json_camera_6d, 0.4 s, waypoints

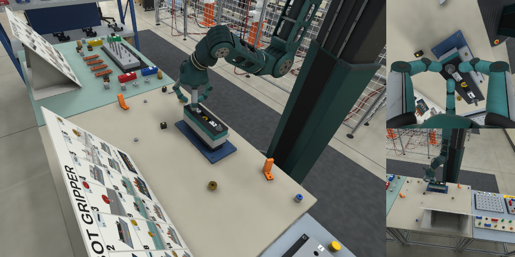R -1 -84 743, -4 73 68, 89 33 -31, 37, tips 0 -27 137, 23 13 136, -23 13 136. Base. Camera 551, 4 -73 -68
{"arm": {"position": [-0.001, -0.084, 0.743], "rotation": [0.450, -0.596, 0.665, 0.892, 0.331, -0.307], "gripper": 0.037, "thumb": [0.000, -0.027, 0.137], "index": [0.023, 0.013, 0.136], "middle": [-0.023, 0.013, 0.136]}, "base": [0.000, 0.000, 0.000]}

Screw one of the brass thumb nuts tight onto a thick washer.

{"arm": {"position": [0.033, 0.007, 0.628], "rotation": [-0.007, -0.682, 0.731, 0.999, 0.022, 0.030], "gripper": 0.040, "thumb": [0.000, -0.028, 0.137], "index": [0.025, 0.014, 0.136], "middle": [-0.025, 0.014, 0.136]}, "base": [0.000, 0.000, 0.000]}
